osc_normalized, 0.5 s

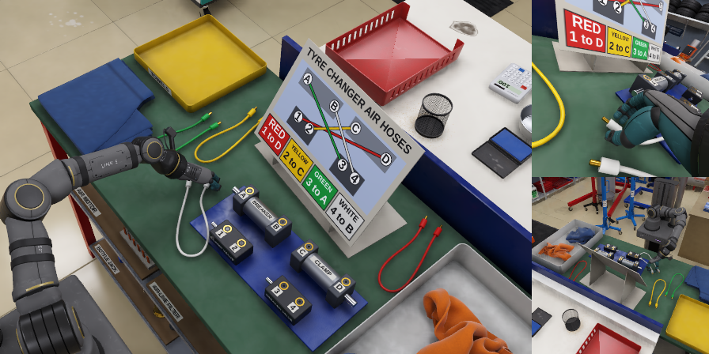R 572 215 20, 34 16 -93, 48 -88 2, 24, tips 13 21 105, 18 57 105, 3 58 106. Base. Camera 36 -594 1315, 41 45 -80, 77 -63 4

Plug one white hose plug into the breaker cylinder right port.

[0.002, -0.002, -0.011, 0.000, 0.000, 0.000, 0.63, -0.001, 0.036, 0.000, 0.000, -0.027, -0.001, 0.000, -0.029, -0.002, 0.000, 0.000, 0.000]
